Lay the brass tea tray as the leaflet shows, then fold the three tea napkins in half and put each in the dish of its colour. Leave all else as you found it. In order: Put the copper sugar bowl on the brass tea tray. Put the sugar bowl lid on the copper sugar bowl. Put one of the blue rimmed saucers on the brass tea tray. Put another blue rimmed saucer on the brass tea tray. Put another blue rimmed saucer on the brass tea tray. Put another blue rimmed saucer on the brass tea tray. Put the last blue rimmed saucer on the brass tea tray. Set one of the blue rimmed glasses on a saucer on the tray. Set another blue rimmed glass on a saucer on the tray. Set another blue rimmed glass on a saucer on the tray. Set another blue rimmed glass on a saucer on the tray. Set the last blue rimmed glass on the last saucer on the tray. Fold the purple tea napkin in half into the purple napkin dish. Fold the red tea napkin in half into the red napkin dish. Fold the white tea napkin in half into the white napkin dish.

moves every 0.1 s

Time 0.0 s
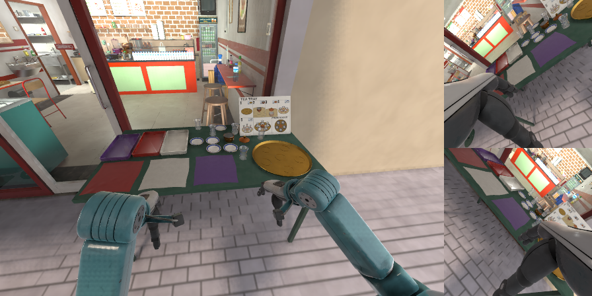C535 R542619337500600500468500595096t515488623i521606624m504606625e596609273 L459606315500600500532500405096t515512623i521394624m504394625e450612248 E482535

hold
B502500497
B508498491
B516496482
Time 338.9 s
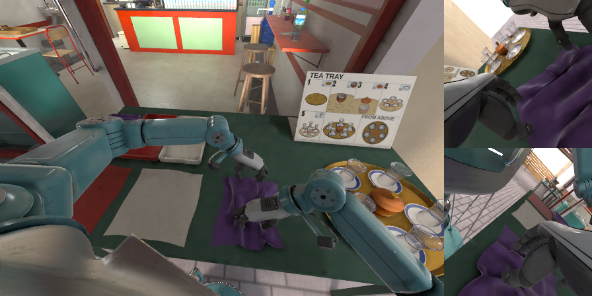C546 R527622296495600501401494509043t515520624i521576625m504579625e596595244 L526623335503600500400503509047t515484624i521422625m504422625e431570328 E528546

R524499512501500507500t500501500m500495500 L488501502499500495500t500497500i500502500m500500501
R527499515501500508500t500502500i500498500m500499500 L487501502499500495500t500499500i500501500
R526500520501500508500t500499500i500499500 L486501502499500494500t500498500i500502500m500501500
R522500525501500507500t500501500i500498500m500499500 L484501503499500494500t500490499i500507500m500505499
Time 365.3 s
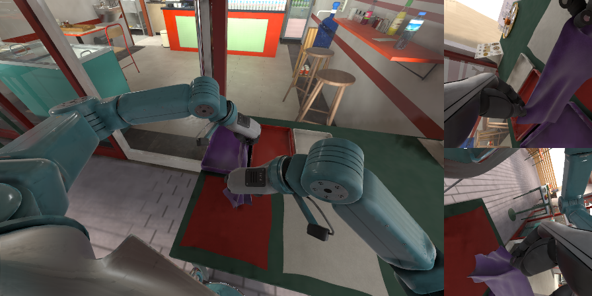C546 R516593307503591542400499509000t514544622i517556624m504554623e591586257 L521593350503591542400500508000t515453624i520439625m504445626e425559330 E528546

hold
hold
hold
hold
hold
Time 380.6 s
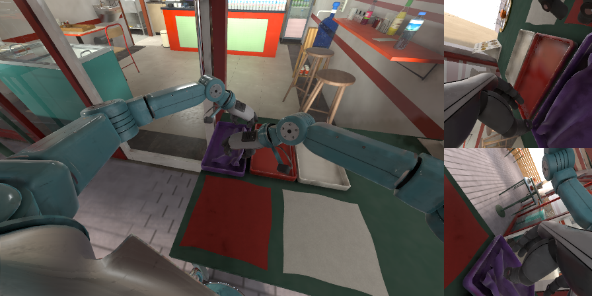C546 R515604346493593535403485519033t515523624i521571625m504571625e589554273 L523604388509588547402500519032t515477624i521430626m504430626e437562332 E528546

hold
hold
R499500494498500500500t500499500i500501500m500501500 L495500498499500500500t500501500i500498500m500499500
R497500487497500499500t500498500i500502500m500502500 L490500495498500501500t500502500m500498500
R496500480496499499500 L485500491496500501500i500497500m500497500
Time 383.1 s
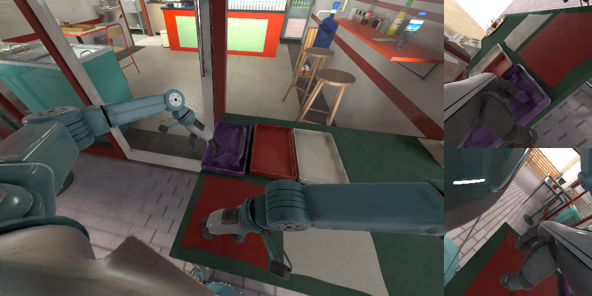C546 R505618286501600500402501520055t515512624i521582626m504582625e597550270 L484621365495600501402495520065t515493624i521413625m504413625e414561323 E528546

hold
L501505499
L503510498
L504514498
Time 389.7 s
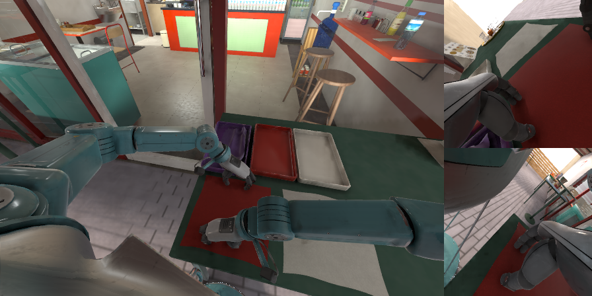C546 R503632286500600500402500519052t515514624i521580625m504582625e594561270 L516632334500600500402500520049t515483624i521419625m504419625e425572325 E528546

Rt502524496i499485498m500492499 Lt501479497i500515498m500508499
Rt502523495i499485498m500489499 Lt501482497i500516498m500509499
Rt501509498i500492499 Lt499512502i500495501m500500501
Rt499482504i501511502m500503502 Lm500498501
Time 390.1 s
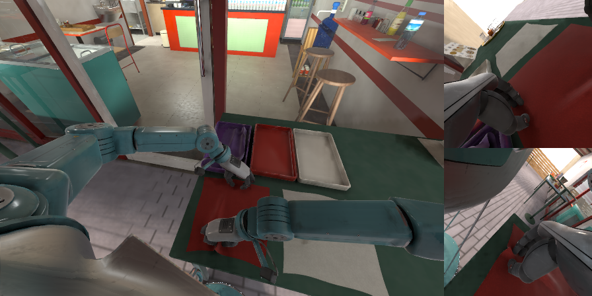C546 R503632286500600500402500519016t517537620i520565623m504572624e594561270 L516632334500600500402500520030t516472623i521430625m504424625e425572325 E528546

Ri501517503m500507502 Li500489501m500496501
Ri501517502m500509502 Lt500510500i500492500m500496501
Rt499488501i501513501m500508501 Lt500509500i500494500
Rt499491500i501511500 Lt500509500
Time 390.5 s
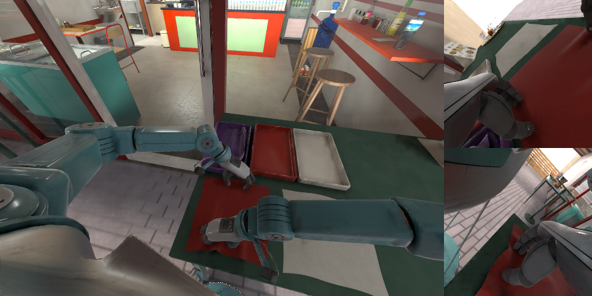C546 R503632287500600500402500519046t515518624i521580626m504579625e594561270 L516632334500600500402500520048t515484624i521421625m504422625e425572325 E528546

Rt499492500 Lm500497501
Rt499493500 Lt500501500i501498500
Ri500504500 Lt500498500i501499500
Rt500502500i500497500m500498500 Lm500499500
Rt500504500i500496500m500497500 Lt501486499i499508500m500504500
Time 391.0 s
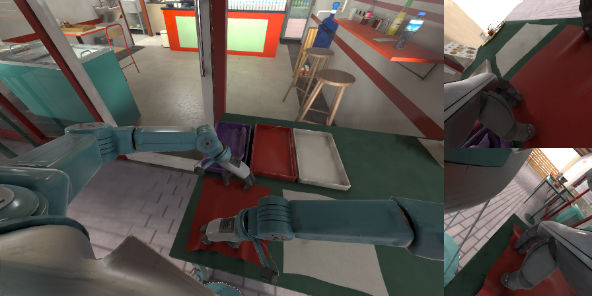C546 R503632287500600500402500520053t515513624i521583625m504579625e594561270 L516632334500600500402500520051t515486624i522419625m504422625e425572325 E528546

Ri500495500 Lt502475496i499516498m500508499
Ri500495500 Lt503466491i499523495m500511497
Rt501505500m500496500 Lt502473491i500522495m500512497
Ri500495500 Lt498515503i501493502m500498501
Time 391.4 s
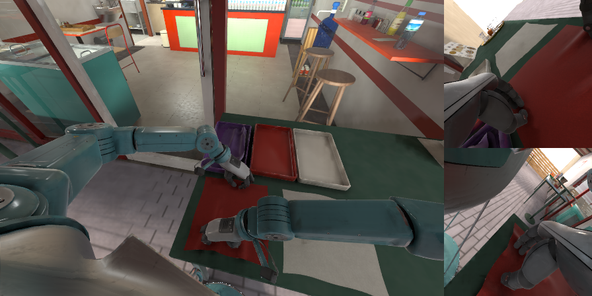C546 R503632286500600500402500519050t515514624i522581626m504577625e594561270 L516633334500600500402500520005t518456618i521440621m504431623e425572325 E528546

Lm500494503
Rt500505500i500495500 Lm500491504
Ri500495500 Li500488502m500492503
Lt500505501i500491501
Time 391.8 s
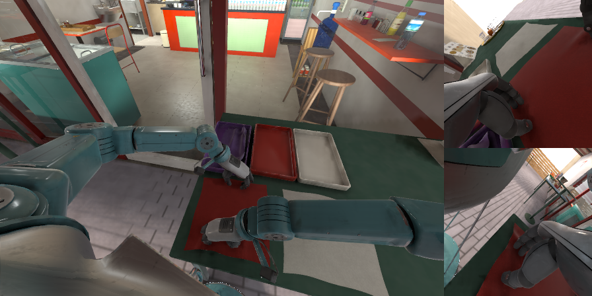C546 R503632287500600500402500519047t515515625i522580626m504574625e594561270 L516632334500600500402500519035t515479624i521430625m504428625e425572325 E528546

Ri500495500 L501502500i500491501m500493502
Rt501507499i499495499m500498500 Lt500501500m499493502
Rt502520496i499487498m500494498 Li500494501m499493502
Rt503531492i499480496m500490497 Lm499493502
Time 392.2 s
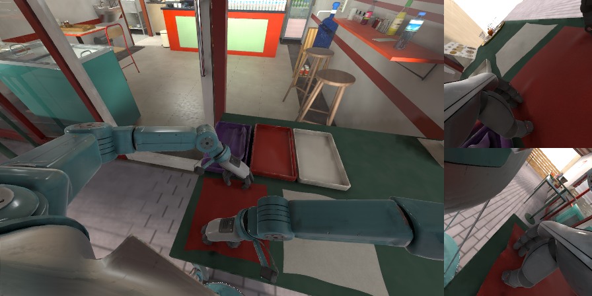C546 R503632287500600500402500519040t515519624i521577625m504572625e594561270 L516632334500600500402500519040t515480624i521424626m504427625e425572325 E528546

Rt503532490i499479495m500489497 Lt500498500i500499500m500499500
Rt501518494i500485496m500491498 Lt501491499i500506499m500503499
Rt498480506i501510503m500507503 Lt501483497i500511498m500506499
Rt497471508i501514505m500511504 Lt502478494i499514497m500507498
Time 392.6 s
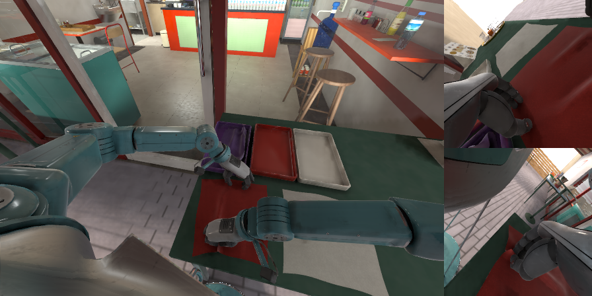C546 R503633286500600500402500519003t517544618i521561622m504562623e594561269 L516632334500600500402500520030t515473624i521427625m504429625e425572325 E528546

Ri501515504m500513503 Lt501486497m500506499
Rt499486502i501513502m500510502 Lt499512502i500496501m500497501
Rt500492500i501511501m500507501 Lm500494502
Rt500494500 Lm500493502
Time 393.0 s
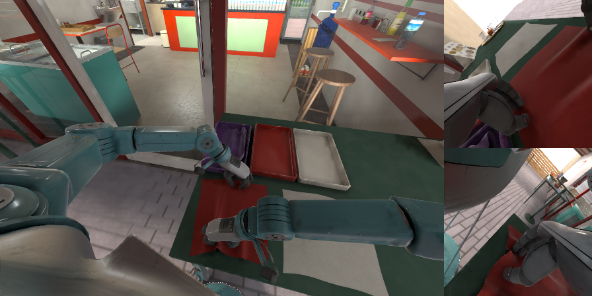C546 R503632287500600500402500520037t515521624i521572625m504574625e594561270 L516632334500600500402500519023t515471623i521434624m504432624e425572325 E528546

Ri500507501 Li501493502
Rt500499500m500503501 Lt500504501m500494502
Rt500502500i500501500m500500501 Lt500500501i500498501m500499501
Rt501514498i500492498m500496499 Lt501496500i500499500
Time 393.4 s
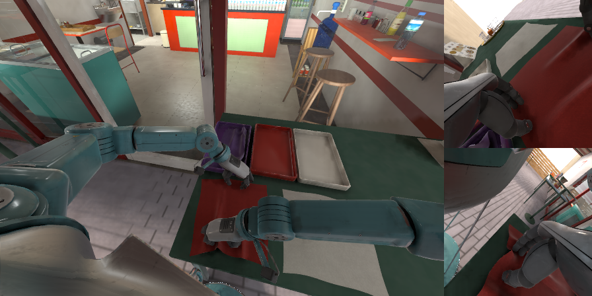C546 R503632287500600500402500519041t515517624i521573626m504574625e594561270 L516632334500600500402500519033t515478624i521431625m504429625e425572325 E528546

Rt502526494i499484496m500492498 Lt501490499i500503500m500502500
Rt503534490i499479494m500489497 Lt501487497i500506499m500503499
Rt503527491i499484495m500489497 Lt501490498i500505499
Rt499485504i501511503m500501501 Lt500496500m500502500
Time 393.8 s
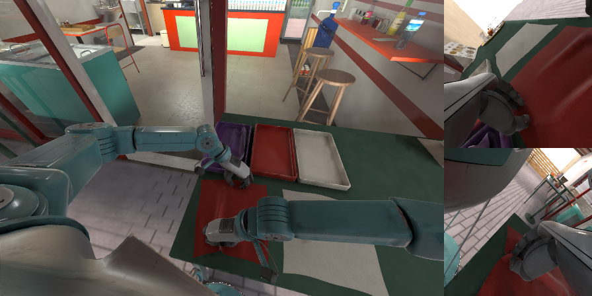C546 R503633286500600500402500519002t517543619i520557622m504564623e594561269 L516632334500600500402500519019t516467622i521434625m504432624e425572325 E528546

Rt498477506i501515504m500506503 Lt499509502i500496501m500499501
Rt498477506i501513504m500504503 Lt499508502i500498501m500500501
R500501500t499489503i501510503m500503502 Li500498501
Rt500494502 Li500498501m500501501
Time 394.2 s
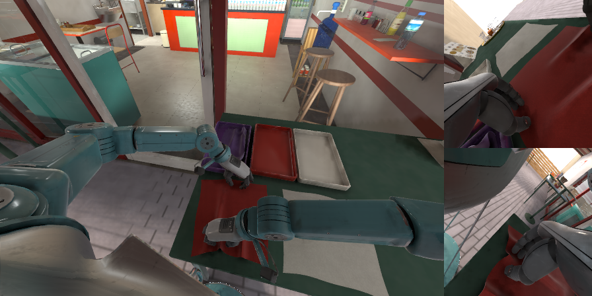C546 R503632286500600500402500520027t515526624i521568625m504567625e594561270 L516632334500600500402500519024t515472624i521434625m504432625e425572325 E528546

Rt500502500i500502500m500500501 Lt500501500i500499500m500500501
Rt501509498i500496499m500497499 Lt501491498i500505499m500503499
Rt501516496i499491498m500495498 Lt502483495i500511497m500505498
Rt502519495i499489497m500494498 Lt502479493i499513496m500507497
Rt502521492i499486495m500492497 Lt502477491i499515495m500509497
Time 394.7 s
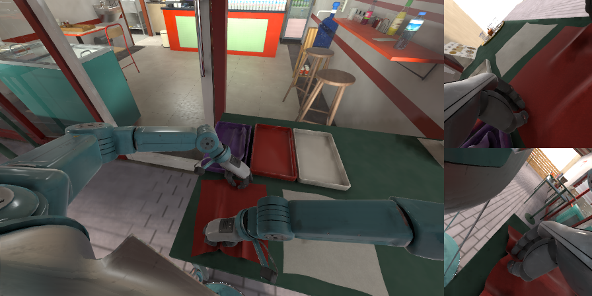C546 R503632286500600500402500519009t516539622i521563624m504564624e594561269 L516632334500600500402500520004t517458620i521443623m504435624e425572325 E528546

Rt502520492i500485495m500492498 Lt498511504i500494502m500499501
Rt501512495i500490497 Lt499512505i501494503
Rt501509497i500492498m500497500 Lt499515505i501492503m500497503
Rt500505499i499494499 Lt500508502i501493502
